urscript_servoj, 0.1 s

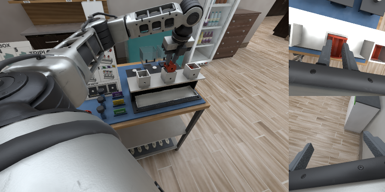R joints 124 76 -82 131 -114 102 -136, 413 -356 462, 77 -36 -53, -18 -92 36, 110. L joints 90 48 -79 90 71 -103 -81, 524 307 251, 18 27 -95, 87 -49 3, 23. Torso joints 487. Base. Head 45 46. Camera 97 57 511, 49 49 -72, 71 -71 0
servoj([2.1725, 1.3212, -1.4296, 2.2847, -1.9858, 1.7721, -2.3785]) # right
rq_move(0) # right
servoj([1.5694, 0.8312, -1.3784, 1.5777, 1.2376, -1.8007, -1.4075]) # left
rq_move(202) # left
set_torso([0.487])
set_base([0.000, 0.000, 0.0000])
set_head([0.7850, 0.8021])

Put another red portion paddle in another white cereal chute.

servoj([1.5654, 0.8324, -1.3794, 1.5793, 1.2355, -1.7971, -1.4069]) # left
rq_move(225) # left
